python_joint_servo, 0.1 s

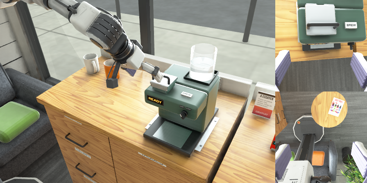R joints 151 0 40 0 -111 0, 564 -248 648, 0 0 -100, 0 -100 0, 96. L joints 123 7 57 -42 -57 101, 740 437 307, 18 52 -83, 98 -9 15, 96. Torso joints 801. Camera 1096 -90 710, -49 65 -59, 82 56 -6
right.servo_j([2.638, 0.000, 0.694, -0.001, -1.942, 0.000])
right.gripper.move(0.096)
left.servo_j([2.148, 0.130, 0.992, -0.729, -0.998, 1.765])
left.gripper.move(0.096)
torso.move(0.801)

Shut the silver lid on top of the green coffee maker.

right.servo_j([2.634, -0.001, 0.688, 0.001, -1.944, 0.001])
left.servo_j([2.184, 0.105, 1.008, -0.704, -1.031, 1.761])
